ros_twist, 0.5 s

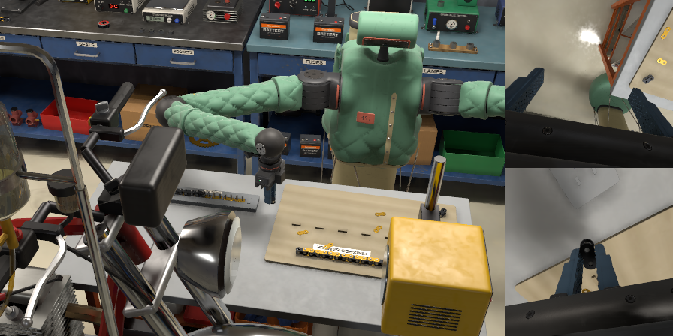R 637 -348 78, 0 1 -100, -93 37 0, 17. L 647 426 279, 0 0 -100, 0 -100 0, 110. Base. Camera 2142 -201 1342, -79 -11 -60, -12 99 -1

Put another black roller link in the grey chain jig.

right_twist: {linear: {x: -0.053, y: -0.200, z: 0.001}, angular: {x: 0.00, y: 0.00, z: 0.33}}
right_gripper: {position: 0.000}
left_twist: {linear: {x: 0.000, y: -0.001, z: 0.000}, angular: {x: 0.00, y: 0.00, z: 0.00}}
left_gripper: {position: 0.110}
cmd_vel: {linear: {x: 0.000, y: 0.000}, angular: {z: 0.000}}
